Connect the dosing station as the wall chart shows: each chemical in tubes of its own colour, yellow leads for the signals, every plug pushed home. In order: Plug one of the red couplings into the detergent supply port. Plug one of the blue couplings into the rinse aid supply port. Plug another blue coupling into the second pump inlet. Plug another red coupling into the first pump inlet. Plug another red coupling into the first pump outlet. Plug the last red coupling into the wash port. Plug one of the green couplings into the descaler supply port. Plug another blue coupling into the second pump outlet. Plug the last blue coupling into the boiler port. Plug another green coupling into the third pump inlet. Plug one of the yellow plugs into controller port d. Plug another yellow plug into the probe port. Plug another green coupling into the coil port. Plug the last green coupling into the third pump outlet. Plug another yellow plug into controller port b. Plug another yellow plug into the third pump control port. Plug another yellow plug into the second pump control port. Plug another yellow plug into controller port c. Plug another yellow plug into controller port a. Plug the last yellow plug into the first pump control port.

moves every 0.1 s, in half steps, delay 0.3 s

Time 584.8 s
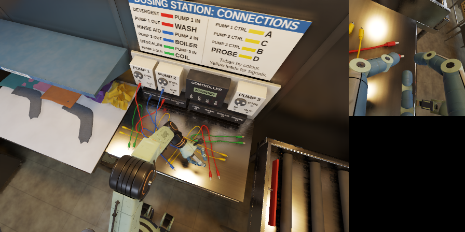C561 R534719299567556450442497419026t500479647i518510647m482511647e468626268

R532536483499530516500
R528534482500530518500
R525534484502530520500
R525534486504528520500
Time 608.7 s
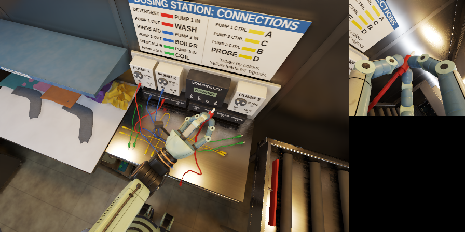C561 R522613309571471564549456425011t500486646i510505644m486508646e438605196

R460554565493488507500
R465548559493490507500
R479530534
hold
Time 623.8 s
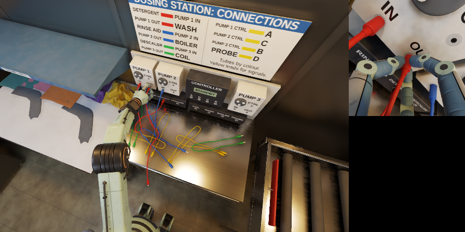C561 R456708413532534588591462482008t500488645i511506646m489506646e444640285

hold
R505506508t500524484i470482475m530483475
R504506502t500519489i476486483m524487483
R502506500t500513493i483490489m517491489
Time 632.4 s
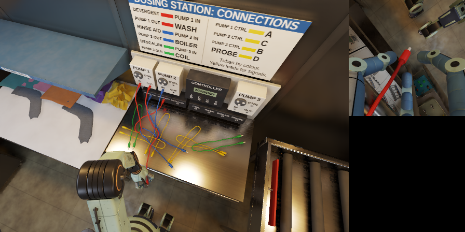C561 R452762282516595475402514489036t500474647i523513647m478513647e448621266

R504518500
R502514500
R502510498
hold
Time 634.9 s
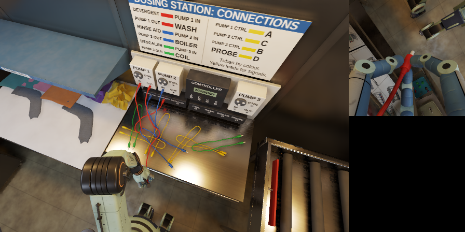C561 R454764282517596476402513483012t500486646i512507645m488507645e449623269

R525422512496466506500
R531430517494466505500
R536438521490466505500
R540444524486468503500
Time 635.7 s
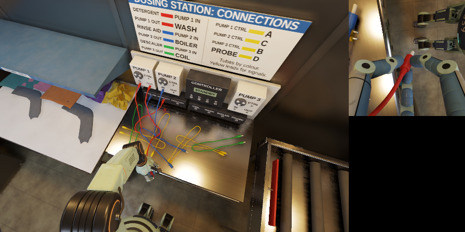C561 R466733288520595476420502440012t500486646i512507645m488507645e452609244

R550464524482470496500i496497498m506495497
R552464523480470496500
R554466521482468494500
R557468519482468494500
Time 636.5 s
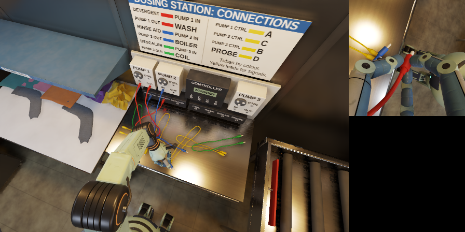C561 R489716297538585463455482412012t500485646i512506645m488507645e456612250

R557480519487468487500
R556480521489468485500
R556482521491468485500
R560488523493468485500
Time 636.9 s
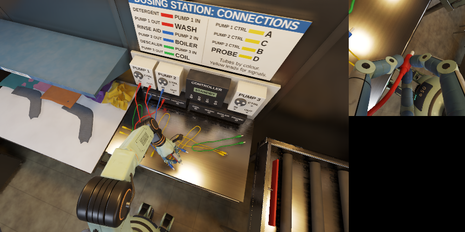C561 R502711301553577465475474407012t500486646i512506645m488507645e457613252

R556492523495470486500
R533496515497480490500
R510498505500492496500
hold
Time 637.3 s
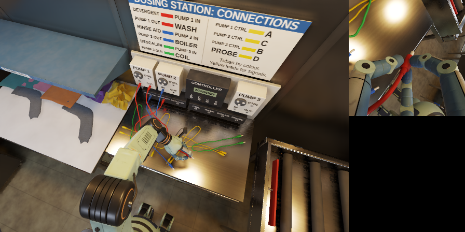C561 R515707306567569474494469405012t500486646i512507645m488506645e458614253

hold
hold
R521496510501486494500
R544492520499474490500
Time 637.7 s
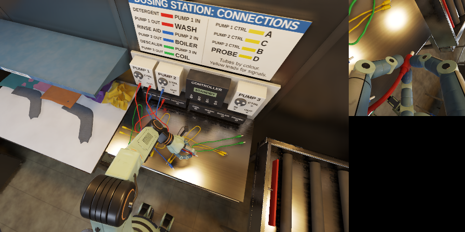C561 R518707308571567478499469405012t500486646i512507645m488506645e459614253

R552494525499468488500
R552500529499466486500
R545504534499466488500i497497499
R545506538501466488500
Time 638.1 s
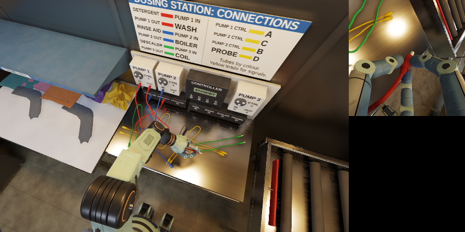C561 R524706311577563487510468406012t500486646i512507645m488506645e459614252

R543508538501464488500
R541512538501464488500
R537516539503464490500
R532522543505464490500
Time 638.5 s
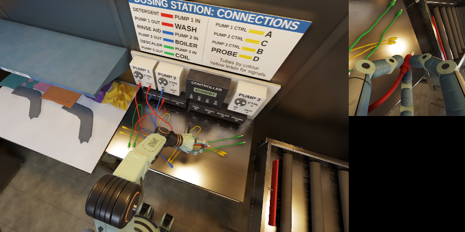C561 R535706319583555506530466411012t500486646i512507645m488506645e462614253

R528524547505464492500
R522528548503464492500
R518528548504462494500
R514530547504464494500
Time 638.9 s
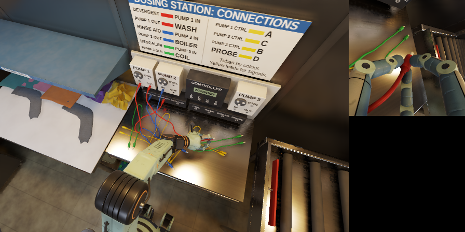C561 R543710329582549529549464421012t500486646i512507645m488506645e466616255

R508532547504464494500
R506534551504464496500
R504536550504464496500
R502538552504462496500
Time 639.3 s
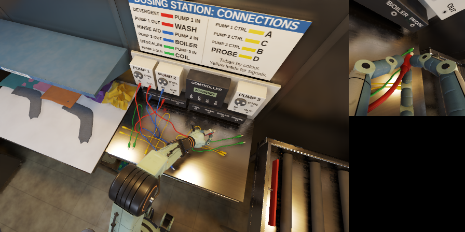C561 R546716340574544551567463435012t500486646i512507645m488506645e472620259

R501540556504462498500
R501542560504462498500
R505540563502464500500
R509538563500466500500
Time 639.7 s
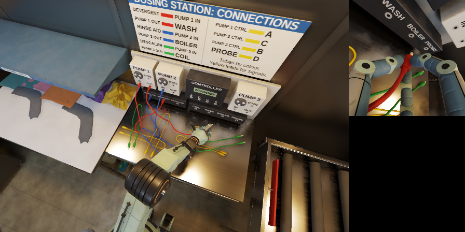C561 R546724352559541570581462454011t500486646i512507646m488506645e479627265

R509532557500472500500
R508526549502478500500
R507520537502484500500
R506516525500490500500
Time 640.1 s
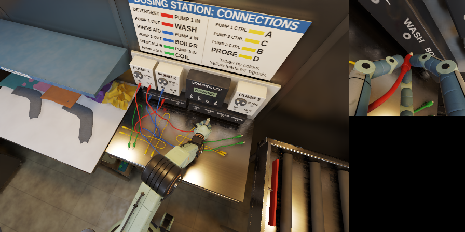C561 R547732366540540582589462476011t500486646i512507646m488506645e488637271

R503508512500494500500
R502502504t500505498i494497497m506497497
hold
hold
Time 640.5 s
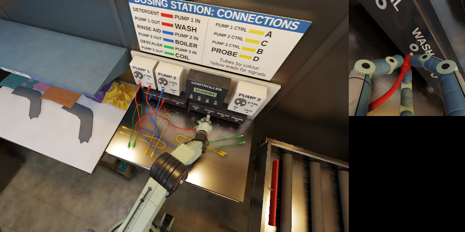C561 R548737373531540586591462485011t500486646i512507646m488506645e493645274

hold
hold
hold
hold
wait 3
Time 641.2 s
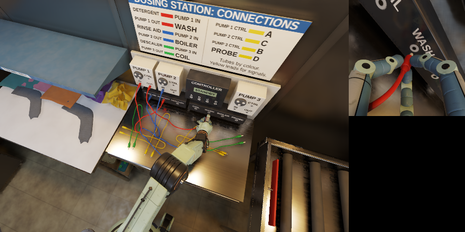C561 R548736373531540586591462485011t500486646i512507646m489506645e493646275

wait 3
R502500502506494499500
R504500502512490497500
R506502503514490497500
R506502503514488495500
R504504502512488495500
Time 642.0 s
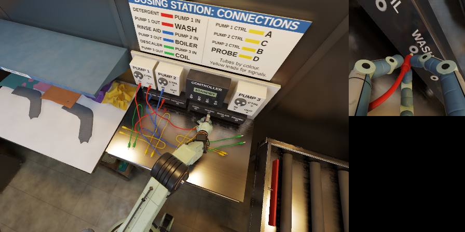C561 R549736373529537588591462486011t500486646i512507646m489506645e494646275

R504504502512490495500
R504502502508494497500
hold
hold
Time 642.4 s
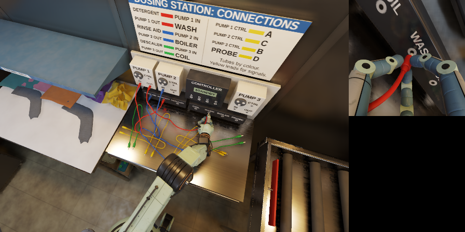C561 R549737374522527594591460490011t500486646i512507646m489506645e498651275

hold
hold
hold
hold
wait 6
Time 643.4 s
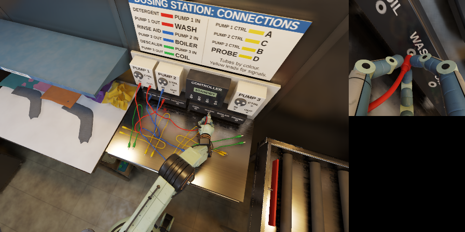C561 R550737375521525595591459491011t500486646i512507645m489506645e499653275

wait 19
R500502502502496500500
R500504504
R502502504502498498500
R501500506
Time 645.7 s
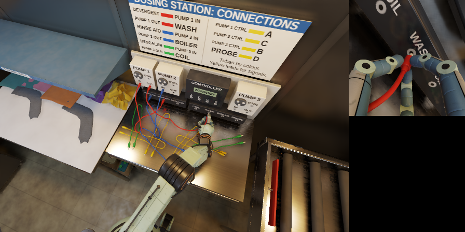C561 R550737375520524595591459491011t500486646i512507645m489506645e499653275

R501500508
R501498510
R503498510
R503500510
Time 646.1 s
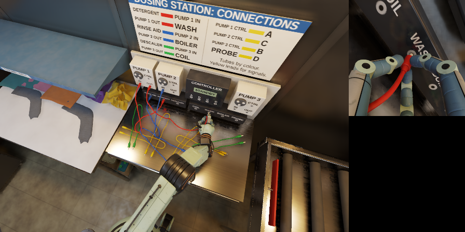C561 R550737376519523595591459492011t500486646i512507645m489506645e500655276

hold
hold
hold
hold
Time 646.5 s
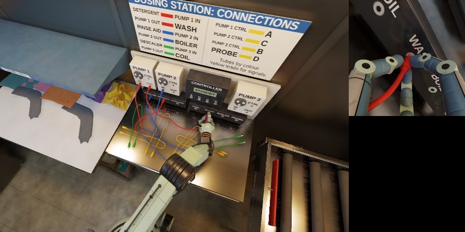C561 R550737378519523595591459492011t500486646i512507645m489506645e500656276

Rt500513494i485491491m515492492
Rt500523486i474485480m526486480
Rt500529480i467481470m533482470
Rt500529480
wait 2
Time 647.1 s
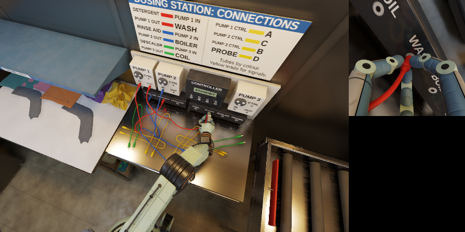C561 R550737378519523595591459492009t500487646i511506645m489506644e500656277

hold
R500502502
R502502504
R503500506
R503500510
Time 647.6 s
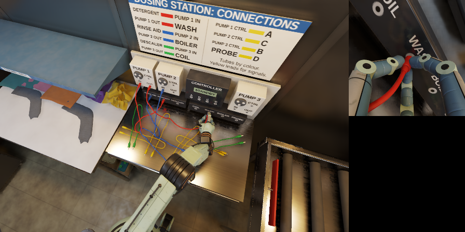C561 R550737378519523595591459492008t500487645i510507644m490506644e500656277

R505502512
R507502517
R506502519
R506502521
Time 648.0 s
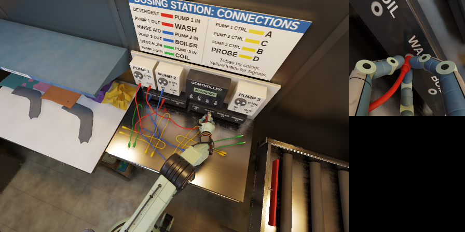C561 R551737379519523595591459492008t500487645i510506644m490506644e500657277

R506500519
R506500519
hold
hold
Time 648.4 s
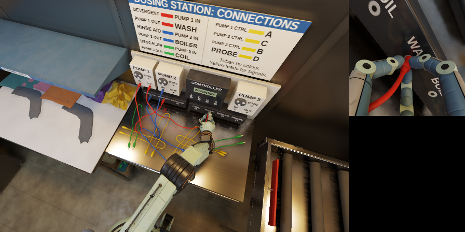C561 R551737380519523595591459492008t500487645i510506644m490505644e500658277

R503500512t500524485i473484479m528485479
R501500506t500518490i479488486m522488486
R500500504t500512494i486492492m515492492
R500500502t500509496i490494495m511494495
R500500502t500507497i492495496m509496496
R498500500t500506497i494496497m507497497
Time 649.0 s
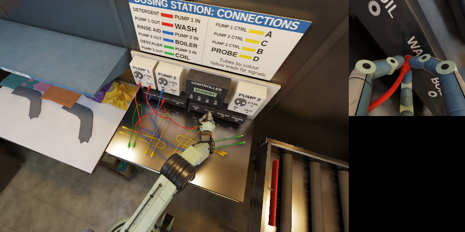C561 R551737380519523595591459492008t500487645i510506644m489505644e500658277

Rt500505498i495497498m506497498
Ri496497498m505498498
Rt500504498i497497498m504498498
Rt500504498
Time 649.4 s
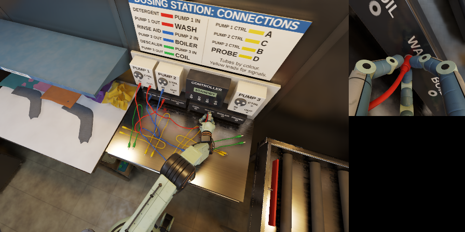C561 R551737379519523595591459492010t500486646i511507645m489506645e500657277

Ri497497498m504498498
R500494500t500501499i499499500m502499499
R500486496t500497500i504501501m497502500
R501476492t500494500i507503501m494504501
R501468488502502500500t500495500i507503501
R508464481502508498500t500496500
R514464477501514494500t500498500
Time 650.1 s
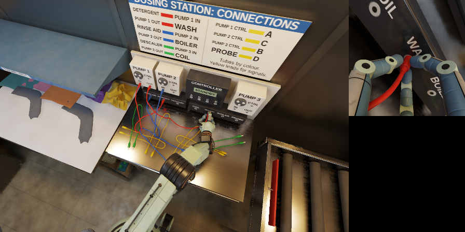C561 R551736379519523595591459492014t500484646i511507645m486507646e500656277

R516470479499522492500
R516478481499530490500
R517484483497532488500t500501500
R520486482495532488500
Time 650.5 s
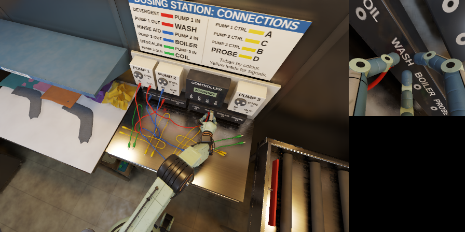C561 R553728375525522594589457486026t500479646i518510646m482510647e498649274

R524490480493534489500
R528494480491534491500
R530496478491534493500
R532498477491534493500
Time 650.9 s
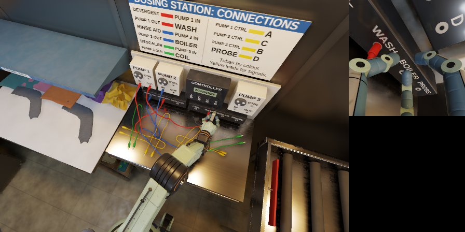C561 R558724371547520586580449468026t500479646i518510646m482510647e492644274

R534498475488534495500
R538498475488534499500
R540500477488534501500
R544504478490534505500
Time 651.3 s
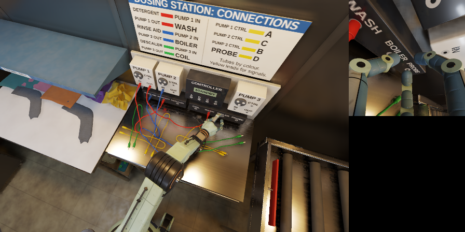C561 R565723365568522570567442454026t500479646i518510646m482510647e489643275

R544510476491532507500
R546514474491532511500
R546514476493532515500
R546518476494530518500
